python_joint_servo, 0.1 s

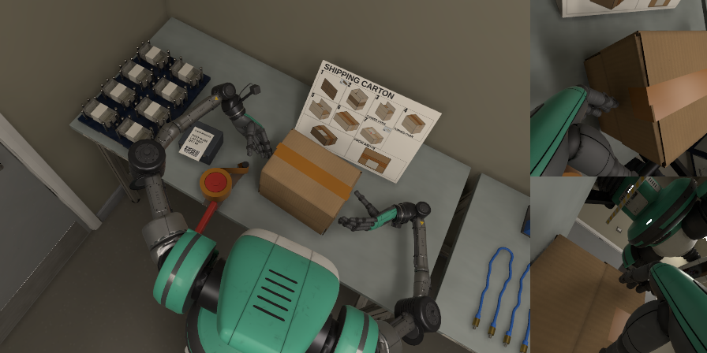R joints 57 39 -52 64 -30 105 -2, 478 -113 944, 10 100 1, -99 10 7, 96, tips 15 -12 123, 21 106 124, 4 106 125, -13 107 121, -28 104 102. L joints 102 54 -103 69 -36 87 -156, 494 219 988, -73 -63 -28, -59 36 72, 96, tips 15 13 123, 21 -104 125, 4 -106 125, -12 -107 121, -28 -104 102. Torso joints 230. Base. Camera -80 20 2122, 41 12 -91, 44 -90 8
right.servo_j([0.988, 0.675, -0.907, 1.121, -0.531, 1.832, -0.039])
right.gripper.move(0.096)
right.move_thumb(0.015, -0.012, 0.123)
right.move_index(0.021, 0.106, 0.124)
right.move_middle(0.004, 0.106, 0.125)
right.move_ring(-0.013, 0.107, 0.121)
right.move_little(-0.028, 0.104, 0.102)
left.servo_j([1.777, 0.942, -1.789, 1.202, -0.623, 1.517, -2.718])
left.gripper.move(0.096)
left.move_thumb(0.015, 0.013, 0.123)
left.move_index(0.021, -0.104, 0.125)
left.move_middle(0.004, -0.106, 0.125)
left.move_ring(-0.012, -0.107, 0.121)
left.move_little(-0.028, -0.104, 0.102)
torso.move(0.230)
base.move(0.000, 0.000, 0.000)

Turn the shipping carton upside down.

right.servo_j([0.993, 0.660, -0.911, 1.126, -0.540, 1.810, -0.033])
right.move_thumb(0.016, -0.013, 0.123)
right.move_ring(-0.012, 0.106, 0.122)
left.servo_j([1.775, 0.941, -1.785, 1.235, -0.626, 1.491, -2.696])
left.move_index(0.021, -0.105, 0.124)
left.move_ring(-0.012, -0.106, 0.121)
